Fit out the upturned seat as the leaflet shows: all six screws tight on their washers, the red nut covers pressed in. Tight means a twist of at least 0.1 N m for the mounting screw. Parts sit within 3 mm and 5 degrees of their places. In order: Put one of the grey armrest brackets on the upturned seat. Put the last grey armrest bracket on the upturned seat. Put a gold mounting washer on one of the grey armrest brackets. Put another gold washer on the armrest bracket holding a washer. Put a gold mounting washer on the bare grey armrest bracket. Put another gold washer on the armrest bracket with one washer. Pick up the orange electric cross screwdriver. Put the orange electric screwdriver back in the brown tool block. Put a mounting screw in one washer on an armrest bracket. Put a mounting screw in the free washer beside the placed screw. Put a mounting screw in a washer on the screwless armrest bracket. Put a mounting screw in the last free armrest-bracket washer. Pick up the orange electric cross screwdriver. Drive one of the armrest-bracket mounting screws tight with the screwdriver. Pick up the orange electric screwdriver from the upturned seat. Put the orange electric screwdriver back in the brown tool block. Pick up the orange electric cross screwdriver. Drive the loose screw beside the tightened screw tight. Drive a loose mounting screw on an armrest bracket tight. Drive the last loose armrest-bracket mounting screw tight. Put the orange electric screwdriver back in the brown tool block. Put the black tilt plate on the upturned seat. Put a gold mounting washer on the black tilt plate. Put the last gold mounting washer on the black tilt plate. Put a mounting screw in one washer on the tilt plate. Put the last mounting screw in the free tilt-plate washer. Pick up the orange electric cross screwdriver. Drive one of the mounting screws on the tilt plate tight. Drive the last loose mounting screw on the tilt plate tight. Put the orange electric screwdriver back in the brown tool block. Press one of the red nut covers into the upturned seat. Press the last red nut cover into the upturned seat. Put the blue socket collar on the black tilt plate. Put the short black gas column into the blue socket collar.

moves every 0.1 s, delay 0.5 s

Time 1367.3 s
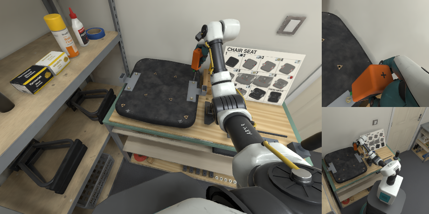C550 R553602418495600503478496598025t509527622i526576626m506559622r490543556l478542551e557589322 E480550

Rt499484509i501505503m500504505r500497510l501497509
Rt498486508i501503502m501503504
Rt499490507i501501502m501502504
Rt499500502i500498501m501497501
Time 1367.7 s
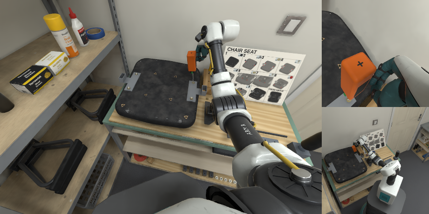C550 R553603418495600502478497598000t516549615i522557622m506556621r490543556l478542551e557590321 E480550

Rt500504500i500496500m500495500
Rt500505500i500495500m500495500
Ri500495500m500496500
Ri500495500
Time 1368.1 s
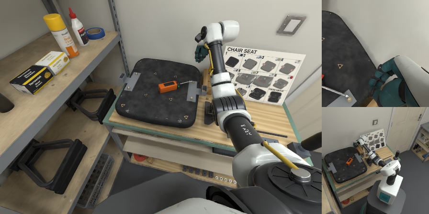C550 R553603417495600502479497598002t516540622i523559624m506557624r490540564l479539557e557590321 E480550

Rt501511496i499495498m499494497r500501499l500500499
Rt503524489i497490495m499488493r500500497l500500498
R499497499t504534482i496486493m498484490l501500497
Ri496486493r500500497
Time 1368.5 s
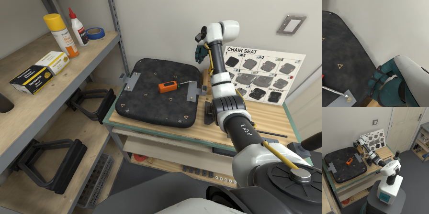C550 R553603417495600502479497598000t515541624i524555625m506553625r490540566l479539559e557590321 E480550

Rt503531483r500500497l501501497
Ri497485493r500500497
Rr500500497l500500498
Rr500500497l500500498
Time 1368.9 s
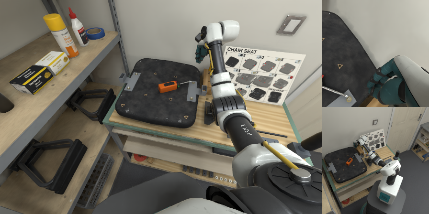C550 R553603417495600502479497598000t515544624i524551625m507550625r490540565l479539559e557590321 E480550

Rl500500498
Rt503526485i494487494r500501498l500501498
Ri494488494
Rr499501499l500501499
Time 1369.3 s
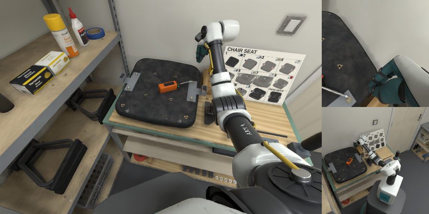C550 R553603417495600502479497598000t515546623i521553625m506550625r490540561l479540555e557590321 E480550

Ri496486493r499501499l500501499
Ri496485493
Rr500501499l500501499
Ri494488494r500501499
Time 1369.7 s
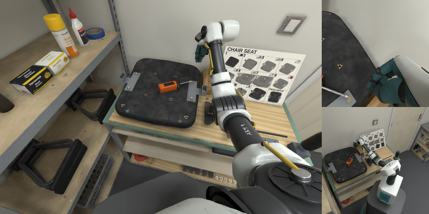C550 R553603417495600502479497598000t516549622i526550625m506549624r491540558l479540553e557590321 E480550

Ri495487494r500501499
Ri496486493r500501499
hold
hold
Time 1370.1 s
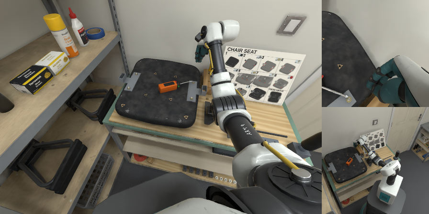C550 R553603417495600502479497598000t516549622i526550624m506549624r490541557l479541552e557590321 E480550

Ri494490495
hold
hold
hold
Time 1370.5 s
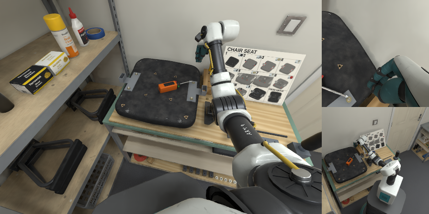C550 R553603417495600502479497598000t516550622i525551625m506549624r490542556l478542551e557590321 E480550

Ri495489495
hold
hold
Rt503523487i494490495
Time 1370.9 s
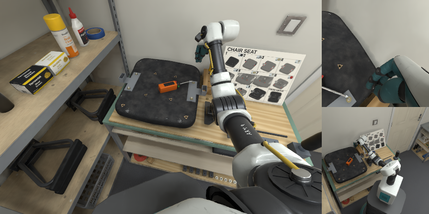C550 R553603417495600502479497598000t516551622i526549624m506549624r490543556l478542551e557590321 E480550

Ri494491495m499487492
Ri495490495
Rt504524486i497487494
Rm500487492
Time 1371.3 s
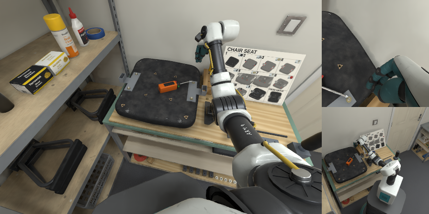C550 R553603417495600502479497598000t516551622i526548624m506549624r490543556l478542551e557590321 E480550

Ri495489494
Rt503514491i495493496m500494496
Rt503514491m500494497
Rt504514491i498490495
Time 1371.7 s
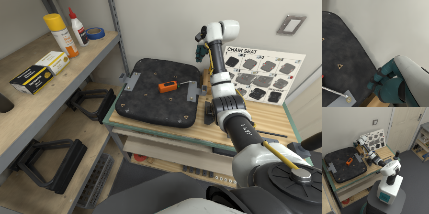C550 R553603417495600502479497598000t515551621i523550624m505548624r490543556l478542551e557590321 E480550

hold
Ri496492496
Ri496494497
Rt503513492
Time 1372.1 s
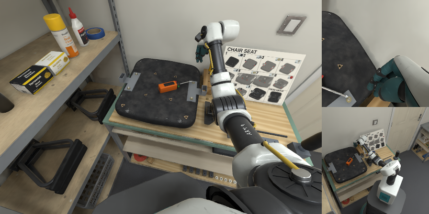C550 R553603417495600502479497598000t515559618i522547623m505541619r490543556l478542551e557590321 E480550

Ri498491496
Ri497492496
hold
hold
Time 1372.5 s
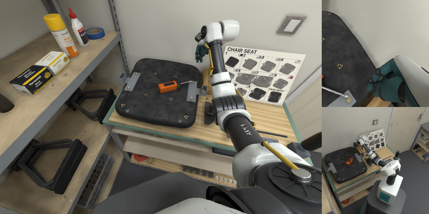C550 R553603417495600502479497598000t516560617i524545622m505541620r490543556l478542551e557590321 E480550

hold
hold
hold
hold
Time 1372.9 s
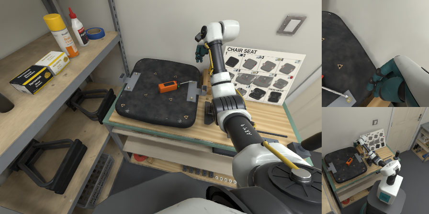C550 R553603417495600502479497598000t516561617i524546622m505541620r490543556l478542551e557590321 E480550

hold
hold
hold
hold
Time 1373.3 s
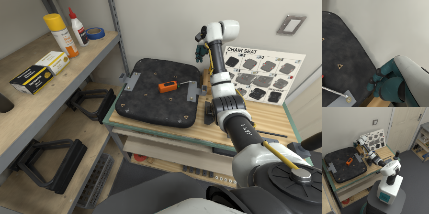C550 R553603417495600502479497598000t515561617i524545622m505541620r490543556l478542551e557590321 E480550

hold
hold
hold
hold
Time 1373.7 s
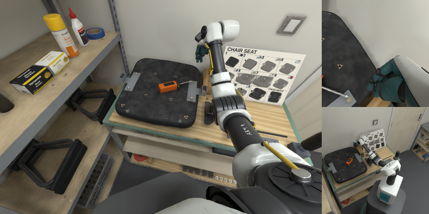C550 R553603417495600502479497598000t515561617i524545622m505541620r490543556l478542551e557590321 E480550

hold
hold
hold
hold
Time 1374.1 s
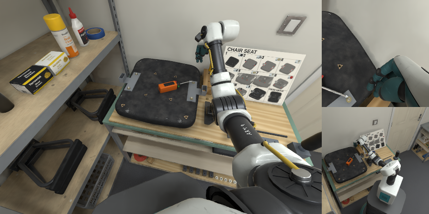C550 R553603417495600502479497598000t515561617i524545622m505541620r490543556l478542551e557590321 E480550

hold
hold
hold
hold
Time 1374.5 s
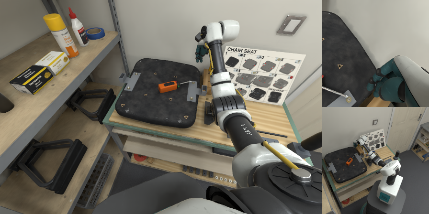C550 R553603417495600502479497598000t515561617i524545622m505541620r490543556l478542551e557590321 E480550

hold
hold
hold
hold
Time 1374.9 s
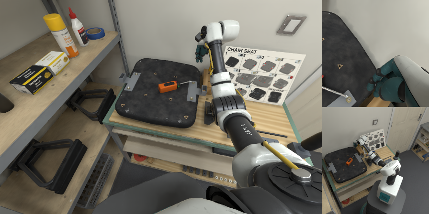C550 R553603417495600502479497598000t515561617i524545622m505541620r490543556l478542551e557590321 E480550

hold
hold
hold
hold
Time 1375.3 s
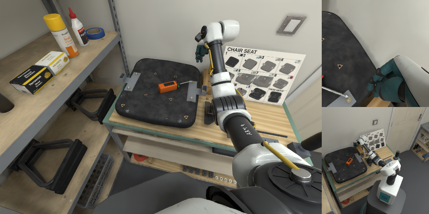C550 R553603417495600502479497598000t515561617i524545622m505541620r490543556l478542551e557590321 E480550

hold
hold
hold
hold
